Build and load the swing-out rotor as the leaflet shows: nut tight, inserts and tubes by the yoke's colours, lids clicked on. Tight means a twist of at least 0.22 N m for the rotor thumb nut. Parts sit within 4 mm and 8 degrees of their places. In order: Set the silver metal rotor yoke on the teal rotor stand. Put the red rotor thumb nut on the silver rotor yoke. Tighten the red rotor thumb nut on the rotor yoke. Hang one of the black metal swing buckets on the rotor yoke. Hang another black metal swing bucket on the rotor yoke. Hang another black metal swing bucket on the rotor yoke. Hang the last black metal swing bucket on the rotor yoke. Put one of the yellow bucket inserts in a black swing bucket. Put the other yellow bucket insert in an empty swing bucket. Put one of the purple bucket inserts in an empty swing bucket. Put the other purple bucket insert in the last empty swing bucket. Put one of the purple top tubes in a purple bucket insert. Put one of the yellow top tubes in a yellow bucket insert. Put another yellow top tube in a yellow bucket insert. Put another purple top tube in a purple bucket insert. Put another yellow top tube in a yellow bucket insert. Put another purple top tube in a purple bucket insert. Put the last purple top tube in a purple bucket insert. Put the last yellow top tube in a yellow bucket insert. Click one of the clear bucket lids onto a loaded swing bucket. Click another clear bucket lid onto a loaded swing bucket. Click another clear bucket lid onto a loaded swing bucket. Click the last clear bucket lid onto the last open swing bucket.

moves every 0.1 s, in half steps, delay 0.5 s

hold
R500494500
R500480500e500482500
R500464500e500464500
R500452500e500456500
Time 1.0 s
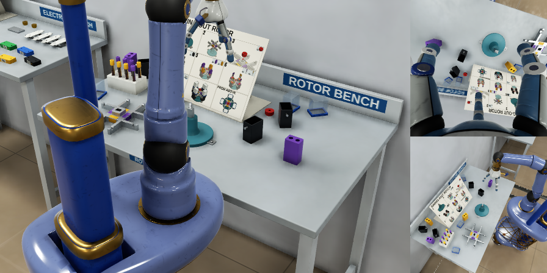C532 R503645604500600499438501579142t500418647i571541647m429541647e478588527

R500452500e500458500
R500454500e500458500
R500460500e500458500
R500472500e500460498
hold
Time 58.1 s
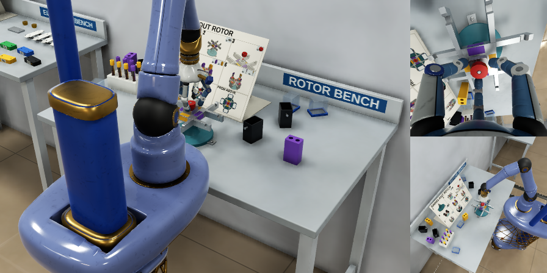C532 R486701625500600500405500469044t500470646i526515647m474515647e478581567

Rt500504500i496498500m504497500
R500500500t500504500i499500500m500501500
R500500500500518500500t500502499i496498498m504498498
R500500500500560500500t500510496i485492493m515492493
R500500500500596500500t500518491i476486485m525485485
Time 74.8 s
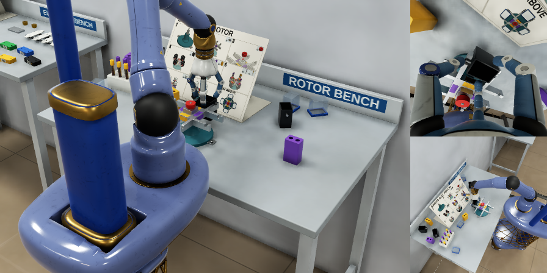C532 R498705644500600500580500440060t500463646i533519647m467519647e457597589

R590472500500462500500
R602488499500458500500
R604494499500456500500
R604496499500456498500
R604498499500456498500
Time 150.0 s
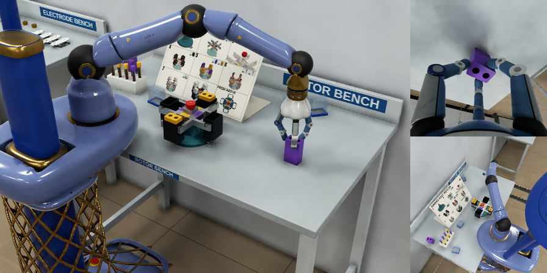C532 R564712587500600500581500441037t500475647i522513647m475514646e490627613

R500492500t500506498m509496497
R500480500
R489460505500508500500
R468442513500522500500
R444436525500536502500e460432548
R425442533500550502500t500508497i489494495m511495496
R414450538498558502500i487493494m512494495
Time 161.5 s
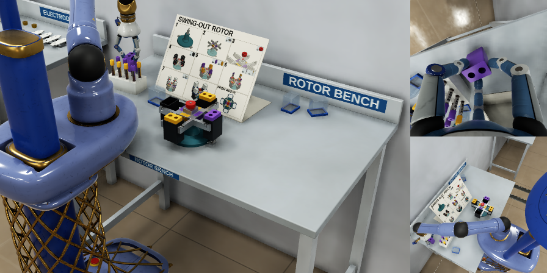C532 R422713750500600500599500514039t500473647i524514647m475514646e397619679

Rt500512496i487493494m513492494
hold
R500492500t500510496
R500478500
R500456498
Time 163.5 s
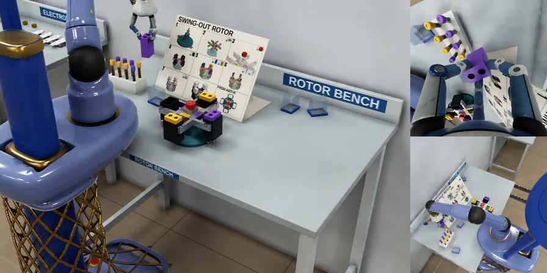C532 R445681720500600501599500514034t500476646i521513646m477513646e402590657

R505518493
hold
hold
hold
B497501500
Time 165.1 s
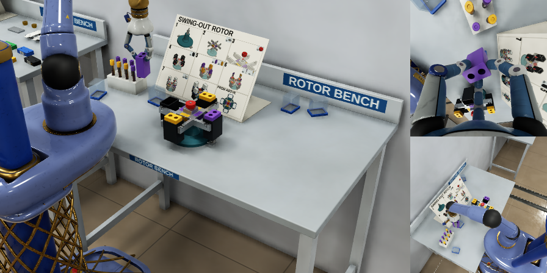C532 R439688690500600500599500514034t500476646i521512646m477513646e393585639

hold
hold
hold
R506496492
R516494480500502500500
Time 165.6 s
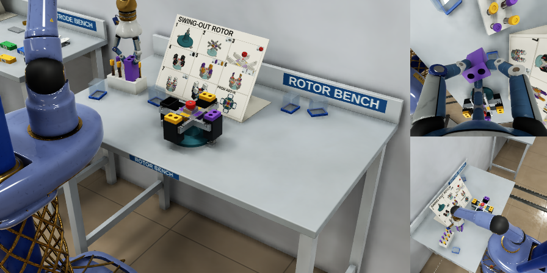C532 R432688685500600500599500514034t500475646i521512646m477513646e383585632

R530488462500506500500
R543484447500508500500
R553480435500510500500
R557480428498510500500
R559478427498510498500
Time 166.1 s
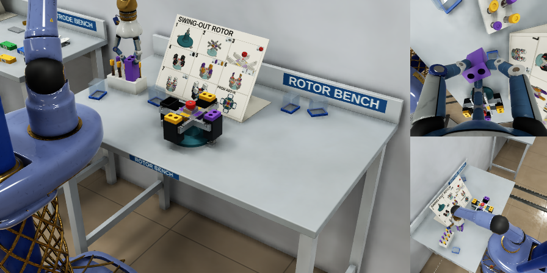C532 R433687683500600500599500513034t500475646i521512646m477513646e384585631

R559478427500510498500
R559480427500510500500
R559482427498510500500
R559486427498512500500e519498492
R556494432498512498500
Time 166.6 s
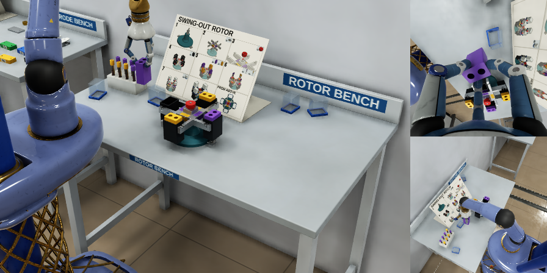C532 R448682665500600500600500504034t500475646i521512646m477513646e390580622

R545510445498510498500
R532524460500508500500i491493496
R517524478500506498500
R506518492500504498500
R500510500
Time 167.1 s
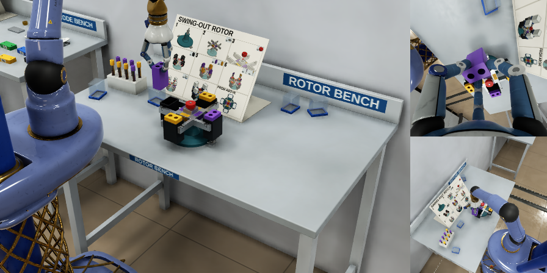C532 R464678645500600500600500494034t500475646i521512646m477513646e396578618

R500504500
hold
hold
hold
hold
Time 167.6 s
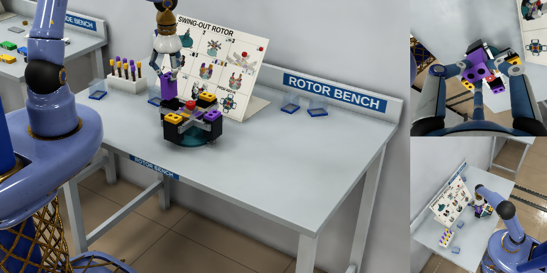C532 R468683639500600500599500489034t500475646i521512646m477513646e400580620

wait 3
R498506498
R498512498498498502500
R500514498
R500512500
R498510500
R500510500
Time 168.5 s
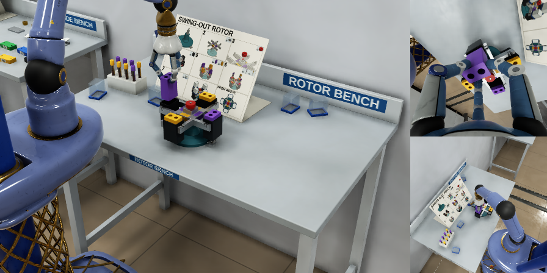C532 R468684639500600500599500489034t500475646i521512646m477513646e400580620

hold
hold
hold
R500508500
R500518500
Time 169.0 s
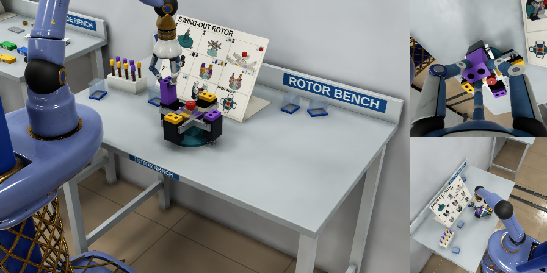C532 R468688639499600499599501490034t500475646i521512646m477513646e401581622

R500530500
R500540500
R500540500
R500536500
R500528498t499511495i491495496m512490494
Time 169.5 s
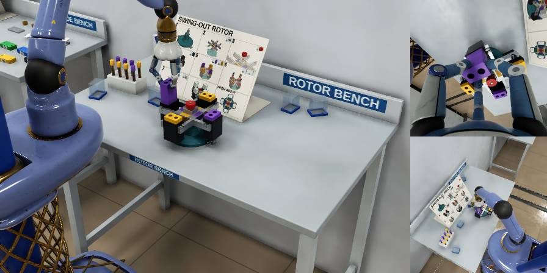C532 R468690639499600499599501489034t500475646i521512646m477513646e402582623

R498522498t500509497i493496498m509492496
R500516500t500503499i498499499m503497499
R500508500t500499500i501500500m499500500
R500502500t500499500i501500500m499501500
Rt500498500i502501500m499501500
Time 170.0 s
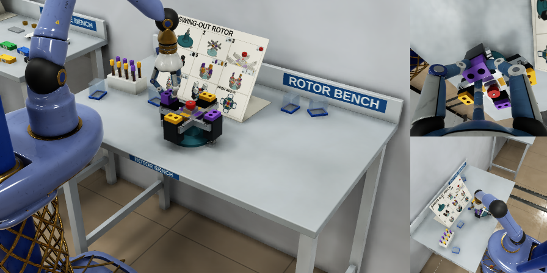C532 R468699639499600499599501490034t500475646i521512646m477513646e405585627

Rt500498500i502501500m498501500
Rt500494500i506503500m495503500
Rt500493500i506504500m493504500
R500500500m496502500
Ri503502500m498501500
R500498500
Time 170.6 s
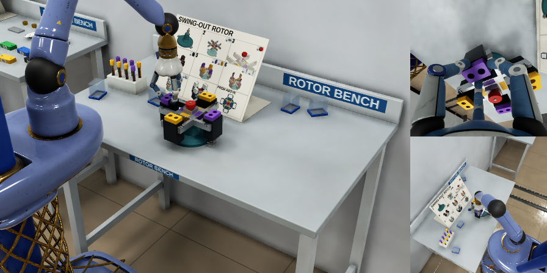C532 R468702639499600499599501490038t500473647i523513647m476514646e407587629

R500488500
R498474502
R491456514500496500500
R481448533500490500500t500503500i497498500m503499500
R466458557500482500500t500509500i492496500m507496500
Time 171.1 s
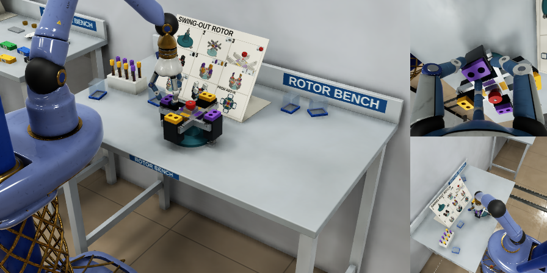C532 R468703639499600499599501490052t500466647i529517647m470517646e407587629

R456476576500474500500t500512500i490494500m510494500e465498508
R450488585500472500500t500511500i490495500m510494500
R448494586500474500500t500503499i496497499m504498499
R449496583500472502500t500507497i491495496m509495496
R449496583500472502500t500501500i499499500m501500500
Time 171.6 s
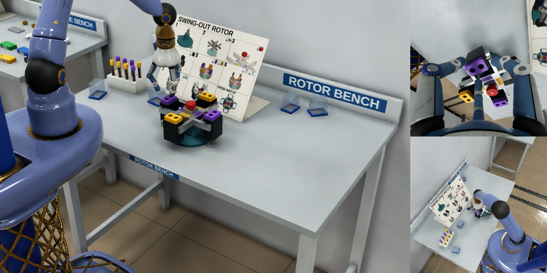C532 R466694643500600500600500493052t500466647i530517647m470517646e402583625

R450496585502472502500t500504499i495497499m504498499
R450496585502472500500t500506498i493496497m507496497
R449496583502474500500t500499501i501501501m499501501
R450496585502474502500t500501500i498499499m502499500
R451496583500472502500t500496502i506503503m495503503
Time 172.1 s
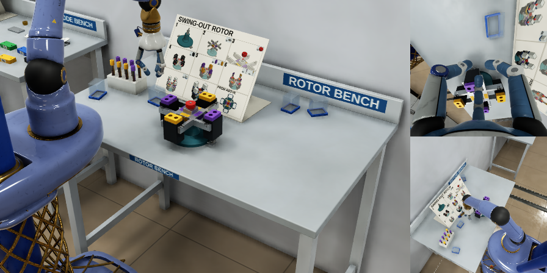C532 R451690667500600499598500521023t500480645i516509645m483510644e393584630

R454498576500474500500i504502502e483526533
R461506562502476500500t500497501e486524530
R472512547502480502500
R485516526502486502500
R494516510502492500500
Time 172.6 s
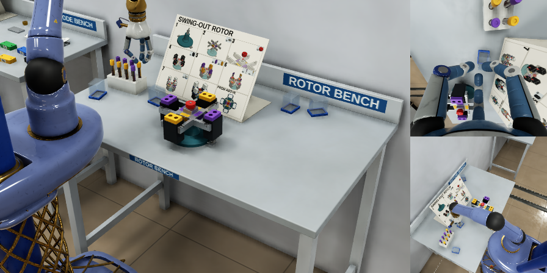C532 R437689691500600499589501546018t500482645i514508645m485509645e389590638

hold
R500502500
hold
hold
hold
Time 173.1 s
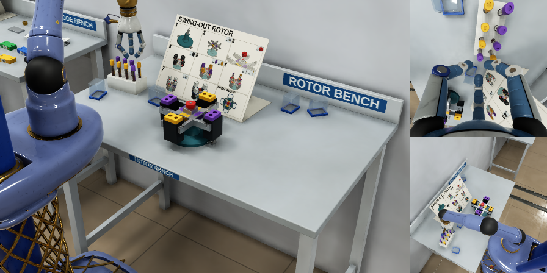C532 R429692704500600499579501561025t500479646i518510647m482510646e387595644

R502508500
R502518500
R502532502
R500542502
R500540500
R500532500
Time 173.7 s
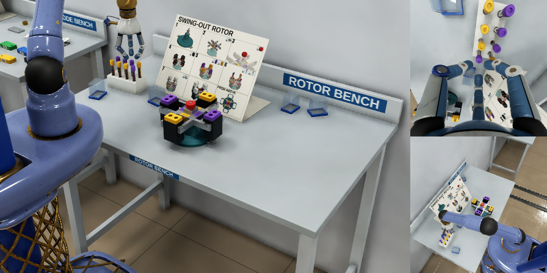C532 R429693704500600500579500562025t500479646i518510647m482510646e387595644

R500520500
R500514500
hold
hold
hold
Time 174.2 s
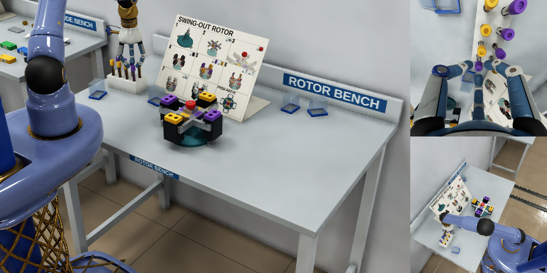C532 R430703704500600500579500562025t500479646i518510647m482510646e388599648

Rt500505500i495498500m504498500
hold
Ri495497500m504498500
Rt500505500i495497500m504497500
Ri495497500m504497500
Rt500501500i499499499m502499500
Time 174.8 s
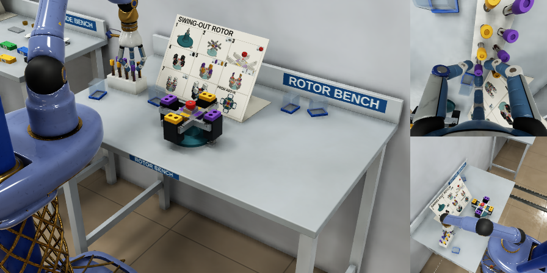C532 R430704704500600500579500562025t500479646i518510647m482510646e388599648

R500494500t500502498i495497497m504497497
R500482500t500506496i491495494m508495495
R500462498t500509495i488493493m511494493
R500442498m510495494
R505430493t500508497
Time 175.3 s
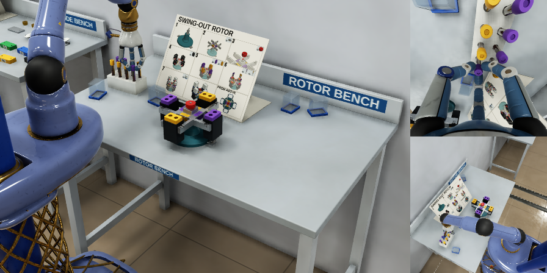C532 R430704704500600500579500562013t500485647i512507648m487508647e388599648

R512430479i490494494m510495495
R521438458500502500500
R533452437e502464456
R542462421498504500500
R546470412
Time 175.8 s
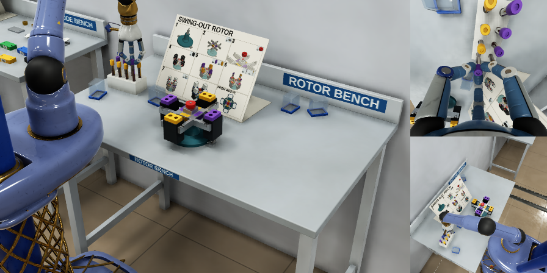C532 R430695704500600500579500562011t500486646i511506646m488507646e388594643

R547474409498504500500
R549474409
R549474409498502498500
R547474409498504498500
R547474409498504500500
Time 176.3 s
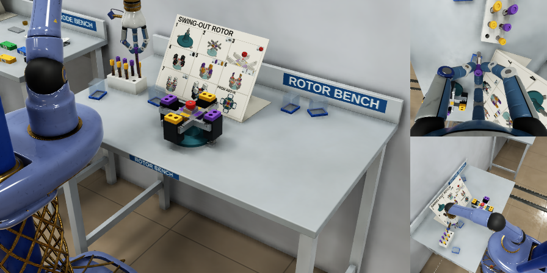C532 R438680688500600501580500560011t500486646i511507646m488507646e390584630

R549474409498504500500
R549478409
R547482409498504498500
R543496419
R535514437498504500500
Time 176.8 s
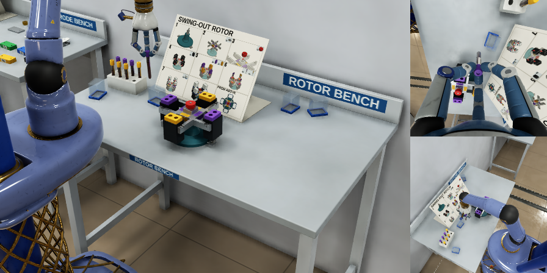C532 R451673663500600501582500558011t500486646i511506646m488507646e394577614

R523522458
R512522479
R503516493
R500508500
hold
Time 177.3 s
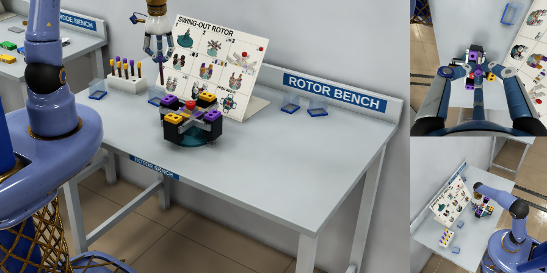C532 R463670640500600500584500555011t500486646i511506646m487507646e397574606

hold
hold
hold
R498508500
R498516498498500502500
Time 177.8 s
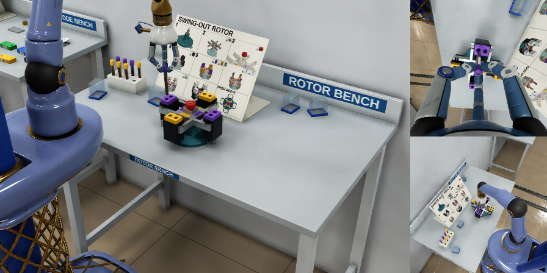C532 R465674635500600500584500554011t500486646i511506646m487507646e398575607

R498524498e503508522
R500530500
R500538500
R500544500
R500544500
R500544500
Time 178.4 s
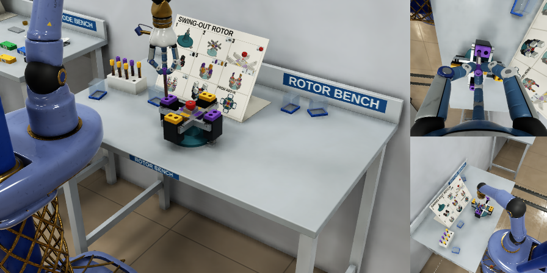C532 R465677635499600499584502554011t500486646i511506646m487507646e398575608

R500536500t500508496i491493495m511496495
R500528500t500506497i493495496m508497496
R500520498t500502499i498498499m503499499
R500512498t500499500i500501500m499500500
R500506500t500499500i501501500m498500500
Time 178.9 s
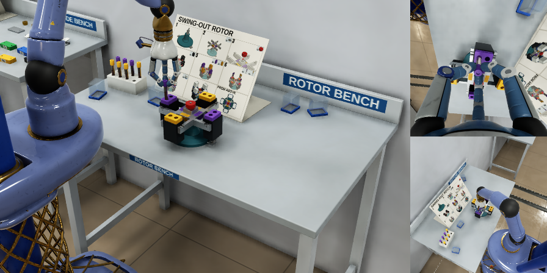C532 R465689635499600499584502554011t500486646i511506646m487507646e402579617

Rt500498500m498501500
Rt500497500i502501500m498501500
Rt500497500i503501500m497501500
Ri503502500m498501500
Rt500498500i503502500
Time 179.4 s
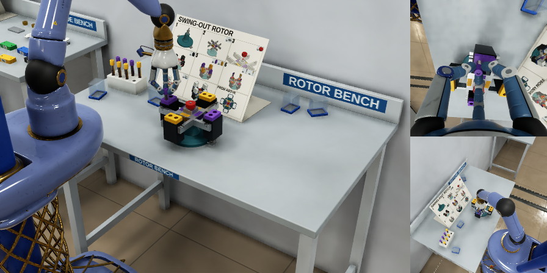C532 R465694635499600499584502554014t500485646i512508647m486508646e404581619

R500496500
R500486500
R497472505
R490454521
R483448541
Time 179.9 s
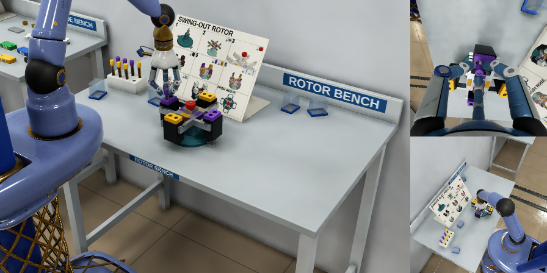C532 R465694635499600499584502554021t500482646i515509647m483509646e404581619

R472466568500498500500
R465488590500496500500
R461500599500496500500
R461504599502496500500e481518545
R460506597
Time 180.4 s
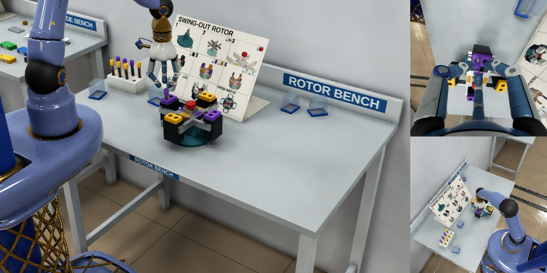C532 R463685640499600499584501554023t500480646i517510647m483509646e400578615

R460508595502496500500
R460508597
R460506597502496502500
R460506597502496502500
R462508595502496500500
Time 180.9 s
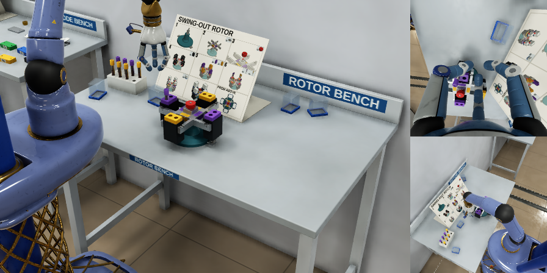C532 R453684666500600499582501557023t500480646i517510647m483509646e395582625

R462508595
R463508592502498500500
R470512576502498500500
R478518558502496502500
R487520534
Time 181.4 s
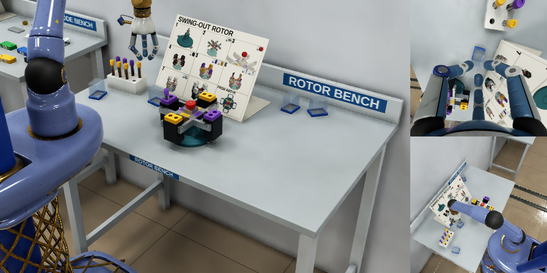C532 R442686693500600499580501560023t500480646i517510647m483509646e392590639

R495518513
R499510504
R500502500502500500500
hold
hold
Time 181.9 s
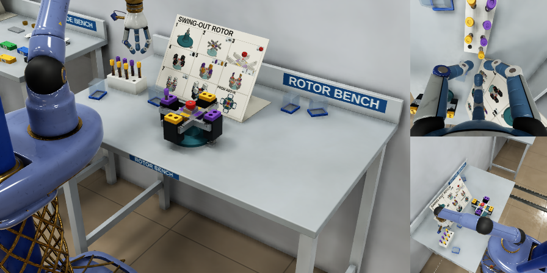C532 R434691711500600499579501562023t500480646i517510647m483509646e391600649

R502500500
hold
hold
R500502500
R500508500e493506506
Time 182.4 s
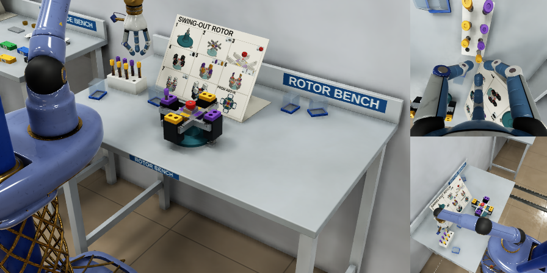C532 R434692712500600500579500562023t500480646i517510647m483509646e391601649

R502518500
R502532500
R502542500
R500540498
R500532498
R500524500
R500514500
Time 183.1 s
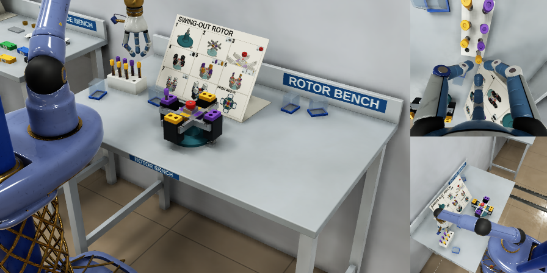C532 R434695712500600500579500562023t500480646i517510647m483509646e390603651

R500506500
hold
hold
Rt500502500i498498500m502499500
Rt500505500i496497500m504498500
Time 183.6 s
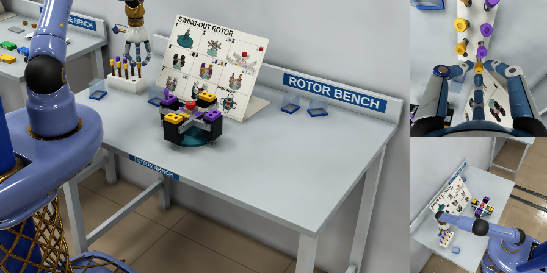C532 R435704712500600500579500562023t500480646i517510647m483509646e391605653

Ri496497500
Rt500505500i495497500m504498500
Rt500505500i495497500m504498500
Rt500501500i498499499m501500500
Rt500503498i495497496m505497497
Rt500506496i491494494m509495494
